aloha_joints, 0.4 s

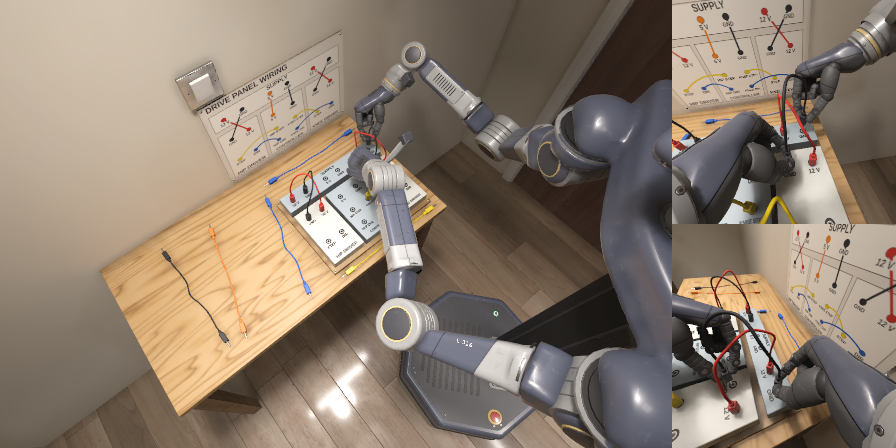R joints 69 48 -38 66 75 -91 -24, 486 -422 93, -8 53 -84, 99 17 1, 2, tips 15 34 125, 16 56 126, 7 45 63, -10 43 56, -22 42 51. L joints -24 64 -65 54 47 -47 54, 455 -332 93, -25 -44 -86, -86 50 -1, 0, tips 16 -38 124, 16 -59 125, 7 -45 63, -10 -43 56, -22 -42 51. Torso joints 553. Base. Camera 409 293 957, 12 -44 -89, -98 -19 -3
[-0.418, 1.124, -1.134, 0.942, 0.828, -0.812, 0.943, 0.00, 0.016, -0.038, 0.124, 0.016, -0.059, 0.125, 0.007, -0.045, 0.063, -0.010, -0.043, 0.056, -0.022, -0.042, 0.051, 1.197, 0.844, -0.657, 1.153, 1.310, -1.597, -0.426, 0.02, 0.015, 0.034, 0.125, 0.016, 0.056, 0.126, 0.007, 0.045, 0.063, -0.010, 0.043, 0.056, -0.022, 0.042, 0.051, 0.553, 0.000, 0.000, 0.000]

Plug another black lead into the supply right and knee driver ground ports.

[-0.417, 1.115, -1.133, 0.936, 0.825, -0.794, 0.937, 0.00, 0.018, -0.053, 0.119, 0.019, -0.044, 0.119, 0.007, -0.044, 0.063, -0.011, -0.043, 0.055, -0.022, -0.042, 0.051, 1.200, 0.840, -0.674, 1.155, 1.305, -1.586, -0.426, 0.00, 0.017, 0.044, 0.122, 0.018, 0.047, 0.123, 0.007, 0.045, 0.064, -0.010, 0.043, 0.056, -0.021, 0.042, 0.051, 0.554, 0.000, 0.000, 0.000]
